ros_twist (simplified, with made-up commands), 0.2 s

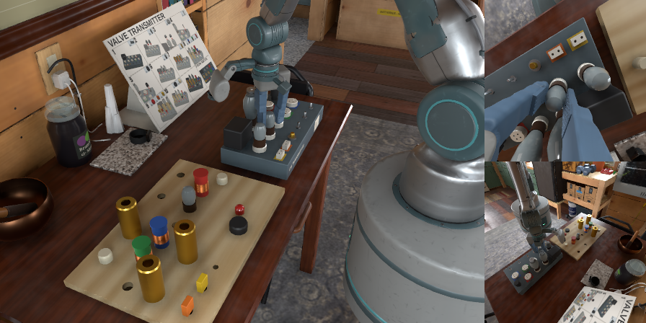R 513 -127 103, 1 -1 -100, 53 85 0, 30. Camera -32 693 696, 48 -64 -59, -80 -60 0

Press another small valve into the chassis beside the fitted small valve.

twist: {linear: {x: 0.005, y: 0.002, z: 0.004}, angular: {x: 0.00, y: 0.00, z: 0.00}}
gripper: {position: 0.000}
